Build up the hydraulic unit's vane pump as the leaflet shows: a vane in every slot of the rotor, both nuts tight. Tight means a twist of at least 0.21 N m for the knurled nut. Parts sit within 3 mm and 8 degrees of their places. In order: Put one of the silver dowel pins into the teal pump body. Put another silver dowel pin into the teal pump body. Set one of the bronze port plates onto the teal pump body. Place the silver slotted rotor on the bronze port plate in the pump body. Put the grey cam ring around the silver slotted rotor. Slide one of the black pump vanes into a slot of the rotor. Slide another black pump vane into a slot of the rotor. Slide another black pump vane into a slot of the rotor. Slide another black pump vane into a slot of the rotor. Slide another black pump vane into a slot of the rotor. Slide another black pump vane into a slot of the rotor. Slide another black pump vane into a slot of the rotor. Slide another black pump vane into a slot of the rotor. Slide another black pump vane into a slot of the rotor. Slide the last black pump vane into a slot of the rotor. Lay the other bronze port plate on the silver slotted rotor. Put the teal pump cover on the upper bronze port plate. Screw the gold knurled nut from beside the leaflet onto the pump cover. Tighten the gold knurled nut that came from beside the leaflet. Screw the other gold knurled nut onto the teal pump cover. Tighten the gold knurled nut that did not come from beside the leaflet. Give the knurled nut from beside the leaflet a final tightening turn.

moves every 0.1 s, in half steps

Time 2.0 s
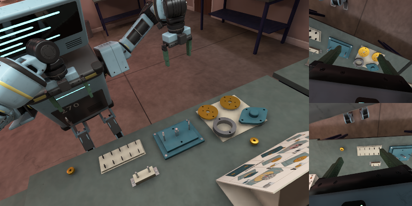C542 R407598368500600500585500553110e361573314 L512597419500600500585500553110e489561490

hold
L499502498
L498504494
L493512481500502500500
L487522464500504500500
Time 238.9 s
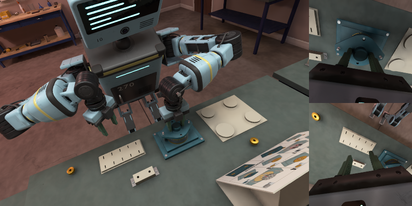C542 R435625353500600500549500587050e361589344 L500648366500600500593500538050e562584410

L500496500
hold
L500498500
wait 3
L500498500
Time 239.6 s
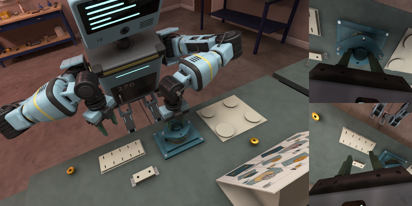C542 R435624353500600500549500587050e361589344 L500648366500600500593500538050e562584410

L500494500
L500484500
L502476499
L512472498500496500500
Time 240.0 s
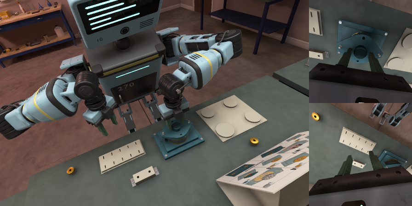C542 R435624353500600500549500587050e361589344 L500644366500600500593500538050e562582411

L524474495500492500500
L543480490500488500500
L563488485500482500500e523494528
L575498483500478500500e527498533
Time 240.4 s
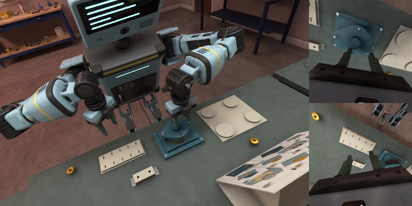C542 R435624353500600500549500587050e361589344 L509640364500600500589500546050e566581415

L581504483500474500500
L587510482500472500500
L589514482499472498500
L591520481499470498500
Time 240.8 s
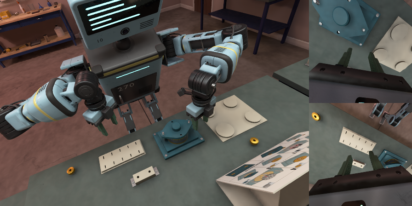C542 R435624353500600500549500587050e361589343 L525641360499600500579500561050e572583422

L591520481500470500500e519512523
L591520481500470500500e516510520
L591518481499470498500e513512517
L590524483500470500500e511516511
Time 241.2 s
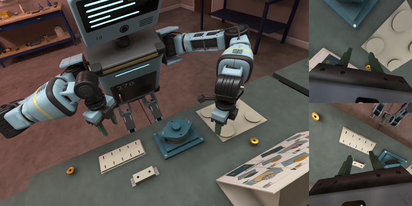C542 R435625353500600500549500587050e361589344 L547646355500600500561500579050e576586427

L589518482500470500500
L587516480499470498500
L584524484499472498500
L573522483499476498500
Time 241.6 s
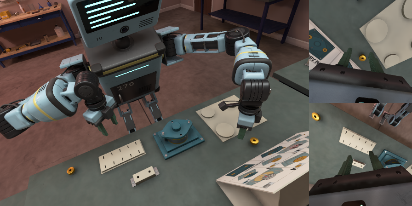C542 R435625353500600500549500587050e361589344 L566651351500600500542500591050e577590428

L560524488500478500500
L541528491500484500500
L530532493499490498500
L521530494499492498500
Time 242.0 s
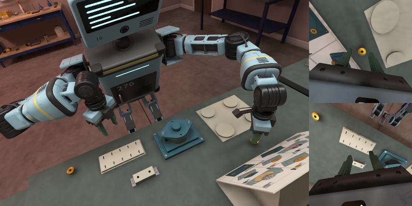C542 R435624353500600500549500587050e361589344 L577657349500600500530500595050e577594426

L516524496500494500500
L509514496
L504508499499498498500
Le500494500
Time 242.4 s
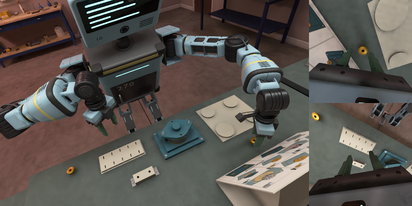C542 R435624353500600500549500587050e361589344 L579660349500600500527500596050e576596425

L500502500500500500500
hold
hold
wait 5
L501500502
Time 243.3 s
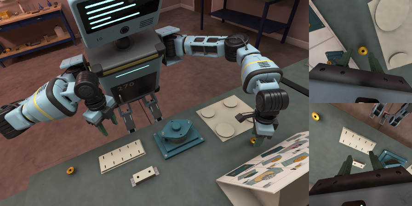C542 R435624353500600500549500587050e361589344 L579661349500600500527500596050e576595425

L501502504
L503504503
L502508506
L503510507
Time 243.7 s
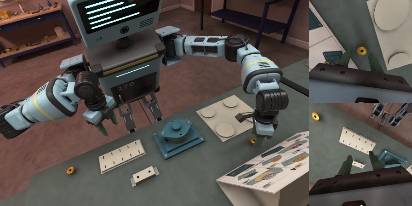C542 R435624353500600500549500587050e361589344 L579662350500600500527500596050e577595426

L503510507500500500503
L502512506
L501516504500500500493
L501520502
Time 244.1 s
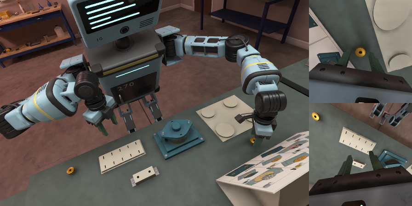C542 R435624353500600500549500587050e361589344 L580665351500600500527500596047e577597427

L500520500
L500514500
L500508500
L500504500
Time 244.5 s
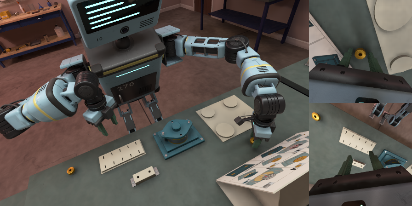C542 R435624353500600500549500587050e361589344 L580668351500600500527500596046e577598426

hold
hold
L500500500500500500460
L500500500500500500460
L500500500500500500460
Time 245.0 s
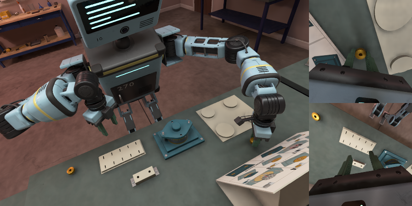C542 R435624353500600500549500587050e361589344 L580668351500600500527500596031e577598426

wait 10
L500498500
L500494500
L498484501
L494474502500498500500
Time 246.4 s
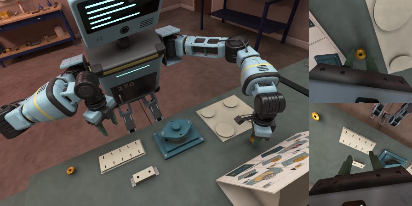C542 R435624353500600500549500587050e361589344 L579666351500600500527500596030e577598427

L489460504500496500500
L479450508500492500500e504470509
L464446511500488500500e504466511
L452442516500486500500e504468516
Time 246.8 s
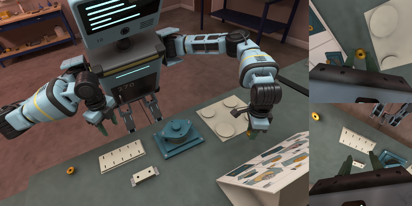C542 R435625353500600500549500587050e361589344 L573655353500600500520500598030e578592429

L447442518500482500500e504470516
L441446520500480500500e501468515
L432462523501478502500
L424472524501474502500
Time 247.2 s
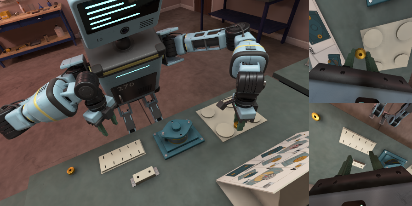C542 R435625353500600500549500587050e361589344 L560645358500600500505500600030e579586432

L417476524501472502500
L414486526503470501500
L411488525500470500500
L409488525500470500500e487476488
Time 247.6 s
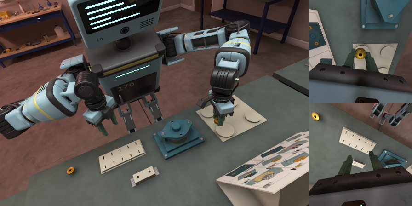C542 R435625353500600500549500587050e361589344 L541642363500600500483500598030e578583431

L412490527500470500500
L414490528501470502500
L422492525501474502500
L429496522500478500500
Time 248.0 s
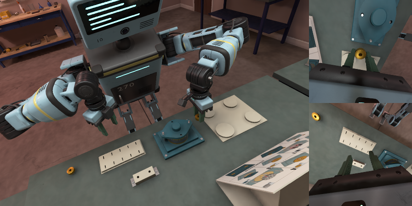C542 R435624353500600500549500587050e361589344 L523640369500600500463500593030e574579427

L444502517500486500500
L460506513501492502500
L476510509
L485514506
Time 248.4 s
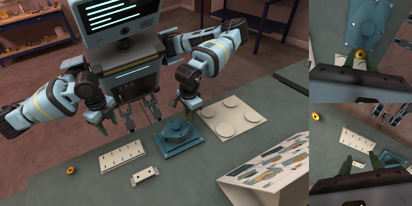C542 R435624353500600500549500587050e361589344 L516641371500600500458500591030e572578424

L494514502
L498510501
L500506500
hold
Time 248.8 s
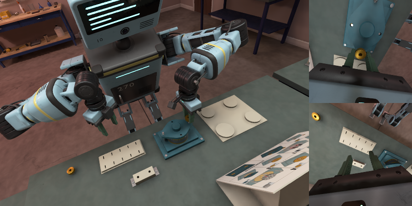C542 R435624353500600500549500587050e361589344 L515644372500600500458500591030e571579423

hold
L500500500
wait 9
L500500500
L500502500
hold
L502504499
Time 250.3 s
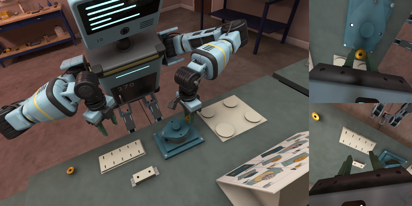C542 R435624353500600500549500587050e361589344 L515644372500600500458500591030e572579423

hold
L502502499
L500502500
L500504500
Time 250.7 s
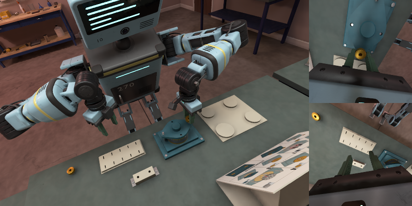C542 R435624353500600500549500587050e361589344 L515645371500600500458500591030e572579423

hold
L500502500e498492501
L500502500
hold
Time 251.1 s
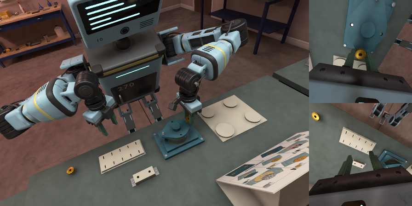C542 R435624353500600500549500587050e361589344 L515645371500600500458500591030e571579423

L500502500
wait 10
L500500500
L500502500
hold
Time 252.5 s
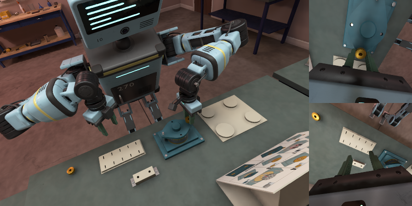C542 R435624353500600500549500587050e361589344 L515646372500600500458499591030e571579423

L500502500
hold
hold
L500504500
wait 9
L500504500500516500500
L500504500500536500500
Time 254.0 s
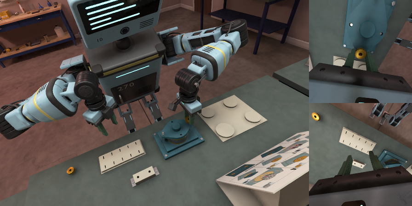C542 R435624353500600500549500587050e361589344 L515646372500600501462499592030e571579423

L500504500498556501500
L500504500498572501500
L499504498500578500500e501508497
L499504498500580500500e499506496
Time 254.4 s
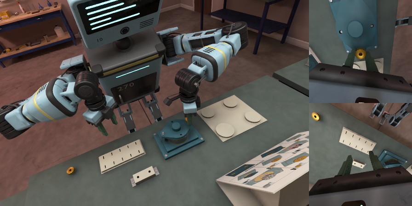C542 R435624353500600500549500587050e361589344 L515646371500600500509500600030e572581422

L499504498500580500500e501508497
L499504498500580500500e501510497
L499504498500580500500e501510497
L499504498500580500500e501510497
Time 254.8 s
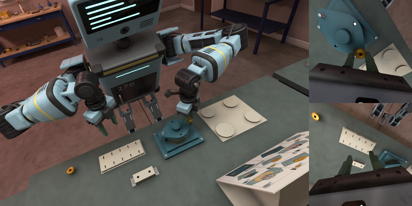C542 R435625353500600500549500587050e361589344 L515646371500600500563500577030e572583422

L499504498500580500500e501510497
L499504498500580500500e501510497
L499504498500580500500e501512497
L497504499500580500500e502508499
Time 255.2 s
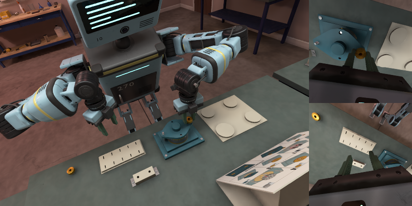C542 R435624353500600500549500587050e361589344 L515646371500600500596500528030e572585422

L497504499500580500500e502508499
L497504499500580500500e502508499
L497504499500580500500e502508499
L497504499500582500500e501510497
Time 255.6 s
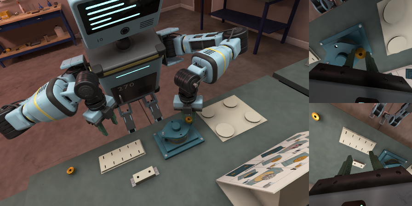C542 R435624353500600500549500587050e361589344 L515646371500600500595500470030e573586422

L497504499500580500500e501512497
L496504500500580500500e499508496
L496504500500580500500e499504498
L496504500501582502500
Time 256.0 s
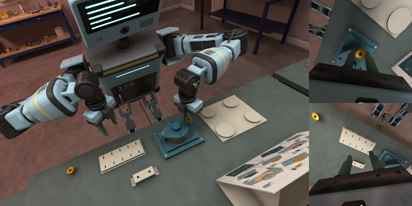C542 R435625353500600500549500587050e361589344 L515646371501600500562500422030e573587421

L496504500501580502500
L496504501500580500500
L496504501500580500500e499506498
L496504501501580502500e500504500
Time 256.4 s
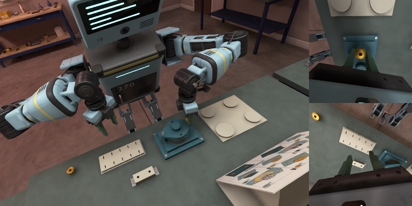C542 R435624353500600500549500587050e361589344 L515646371501600500507500400030e573589421

L496504501501580502500e499506498
L496504501500582500500e499508498
L496504501501582502500e502512499
L496504501501582502500e503508501
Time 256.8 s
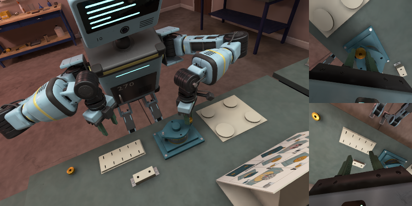C542 R435624353500600500549500587050e361589344 L515646371500600500450500413030e573590421

L496504501500580500500e499508498
L497504503500580500500e500504500
L499504503501580502500
L499504503500580500500
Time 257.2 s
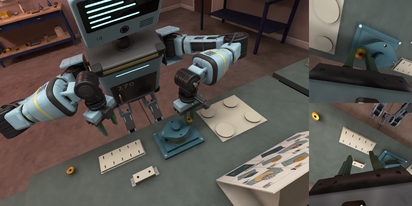C542 R435625353500600500549500587050e361589344 L515646372500600500410500456030e574591422

L499504503500582500500
L499504503502582499500
L499504503502580499500e499502498
L498504501502576499500
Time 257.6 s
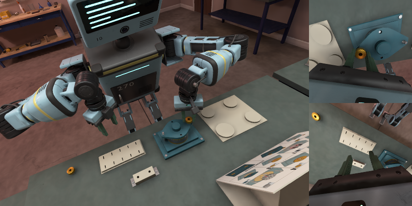C542 R435625353500600500549500587050e361589344 L515646372500600500401500514030e574593422

L498504501500564500500
L498504501500546500500
L498504501500526500500
hold
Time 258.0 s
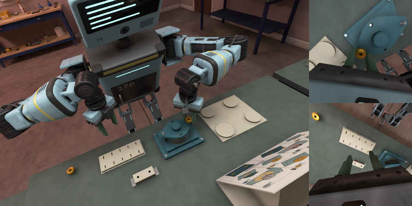C542 R435624353500600500549500587050e361589344 L515646372500600500412500547030e574594422

hold
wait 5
L499502503
L499500503502502499515
L499500503502502499510
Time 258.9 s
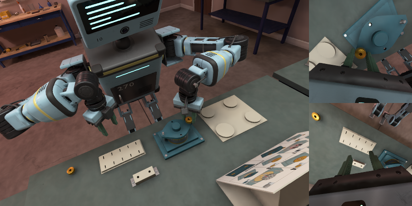C542 R435625353500600500549500587050e361589344 L515646372500600500413500548040e574594421

L500500500500500500500
hold
L500500500500496500500
L500500500500478500500
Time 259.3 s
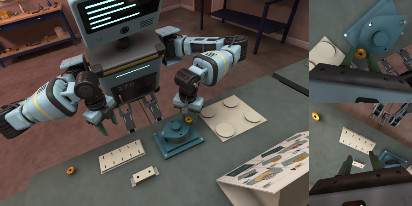C542 R435624353500600500549500587050e361589344 L515646372500600500411500545040e574594421

L500500500500458500500e501492502
L500500500500432500500e501490502
L499500498500410500500e500494500
L497500499500402500500e500494500
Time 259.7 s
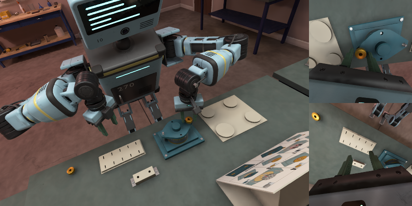C542 R435625353500600500549500587050e361589343 L515646372500600500400500492040e574592421

L498500501500400500500e497492499
L500500500500400500500e501494502
L500500500500400500500e501494502
L500500500500400500500e497492499
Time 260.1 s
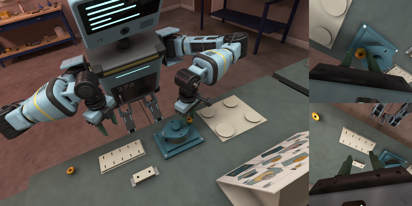C542 R435624353500600500549500587050e361589344 L515646372500600500426500432040e574591422

L499500498500400500500e497490499
L499500498500400500500e497492499
L499498498500400500500e497492499
L500500500500398500500e498492501
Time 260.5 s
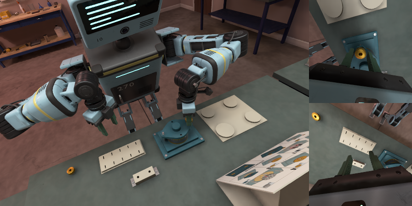C542 R435624353500600500549500587050e361589344 L515646371500600500502500400040e573589422

L500500500500400500500e500492500
L500502500500400500500e498492501
L500502500500398500500e497494499
L500498500500400500500e498492501
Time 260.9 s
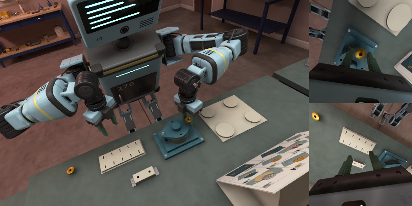C542 R435625353500600500549500587050e361589344 L515646371500600500570500429040e573587422

L500500500500400500500e498490501
L500500500500400500500e498490501
L500498500500400500500e498490501
L500500500500400500500e498490501
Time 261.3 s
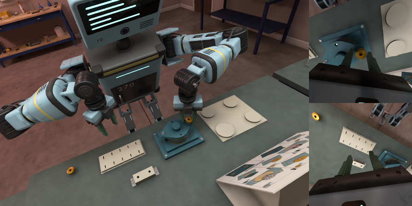C542 R435624353500600500549500587050e361589344 L515646371500600500600500496040e573585422

L500500500500398500500
L500500500500400500500
L500500500500400500500
L500500500500400500500e499486503
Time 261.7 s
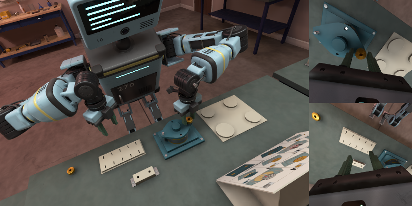C542 R435624353500600500549500587050e361589343 L515646371501600500581499558040e572584422

L500500500500400500500e496484501
L500500500498400501500e499488503
L500500500500400500500e499490503
L502498499500400500500e499488503
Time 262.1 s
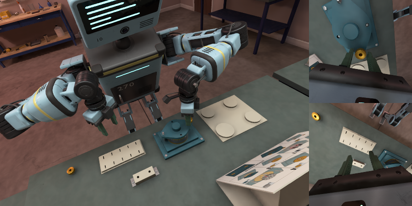C542 R435625353500600500549500587050e361589344 L515646371500600500510500599040e572581422

L500502500500404500500e498490501
L499498498498420501500e499488503
L500502500500442500500e498494501
L500500500500470500500
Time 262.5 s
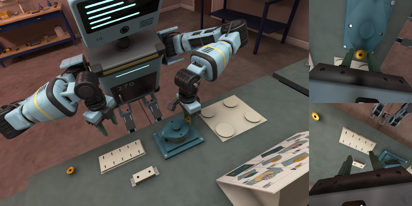C542 R435625353500600500549500587050e361589344 L515646371500600500461500592040e571579422

hold
hold
L500500500500500500460
hold
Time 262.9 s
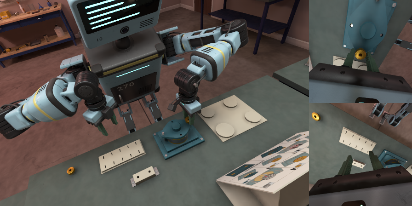C542 R435624353500600500549500587050e361589344 L515646371500600500457500590030e571579422

hold
hold
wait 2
L500500500500516500500
L500500500500536500500
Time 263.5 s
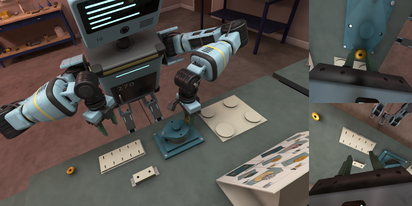C542 R435624353500600500549500587050e361589344 L515646371500600500465500594030e571579422

L500500500500556500500
L500500500500572500500
L500500500500578500500e502506499
L500500500500578500500e499504498
